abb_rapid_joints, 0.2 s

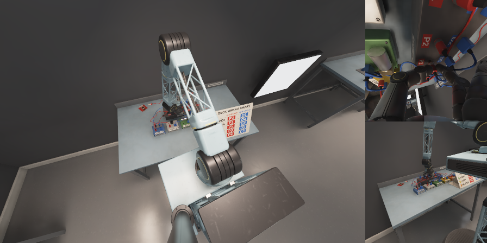R joints 1 59 5 115 70 -38 -69, 682 -107 939, 31 -50 -81, 94 6 32, 6, tips 0 4 167, 30 125 157, 0 34 181, -30 125 156. Torso joints 755. Camera 4 176 1892, 49 -21 -85, -40 -92 0
MoveAbsJ [1.1,58.9,5.1,115.5,69.5,-37.7,-68.6], vmax, fine, tool0;
g_MoveTo 6.2;
Set_thumb [0.0,4.3,167.1];
Set_index [30.3,125.1,156.6];
Set_middle [0.0,33.8,181.3];
Set_ring [-30.3,125.4,156.4];
Set_torso [754.7];

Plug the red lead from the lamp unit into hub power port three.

MoveAbsJ [1.0,59.0,5.1,115.4,69.5,-37.7,-68.6], vmax, fine, tool0;
g_MoveTo 0.0;
Set_thumb [0.0,7.6,165.8];
Set_index [30.3,126.5,155.1];
Set_middle [0.0,22.3,178.9];
Set_ring [-30.3,126.7,155.8];
